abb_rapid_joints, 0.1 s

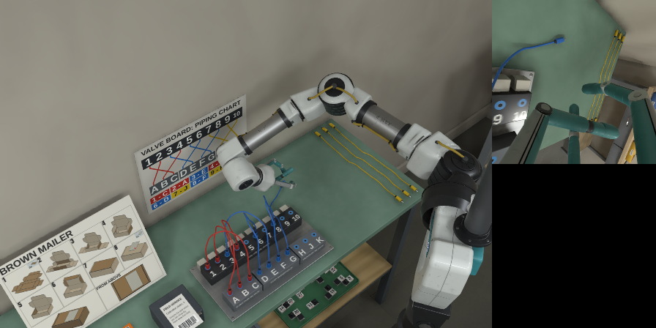R joints 100 31 -123 78 -93 107 -1, 498 -332 151, -30 -65 -70, -59 -45 67, 50, tips 0 54 154, 17 10 200, -17 10 200. Torso joints 396. Base. Camera 201 843 1565, 23 -63 -74, -94 -33 -2
MoveAbsJ [99.7,30.7,-122.5,78.2,-93.2,107.2,-1.5], vmax, fine, tool0;
g_MoveTo 49.6;
Set_thumb [0.0,53.7,153.9];
Set_index [17.4,10.1,199.9];
Set_middle [-17.0,10.1,199.6];
Set_torso [396.4];
Set_base [0.0,0.0,0.0];

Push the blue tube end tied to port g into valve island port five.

MoveAbsJ [94.5,25.5,-128.8,68.3,-100.1,106.6,-22.3], vmax, fine, tool0;
g_MoveTo 49.1;
Set_thumb [0.0,53.6,154.0];
Set_index [17.2,9.9,199.8];
Set_middle [-16.8,9.9,199.5];
Set_base [0.0,-0.1,0.0];
